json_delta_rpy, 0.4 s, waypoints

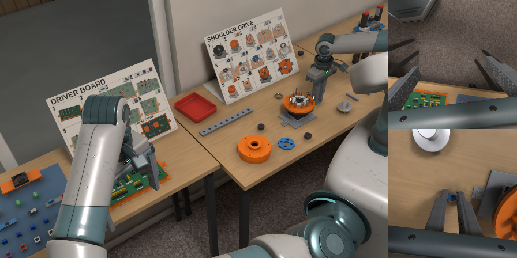R 445 -617 23, 0 0 -100, 25 97 0, 19. L 447 363 358, 0 0 -100, 0 100 0, 128. Base. Camera -40 654 1046, 51 -54 -66, -77 -63 -8

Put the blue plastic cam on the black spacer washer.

{"right": {"position": {"x": 7.6, "y": 37.9, "z": 93.0}, "rotation": {"roll": 0.0, "pitch": 0.5, "yaw": 45.9}, "grip": 0.00}, "left": {"position": {"x": -0.2, "y": 0.0, "z": 0.1}}}
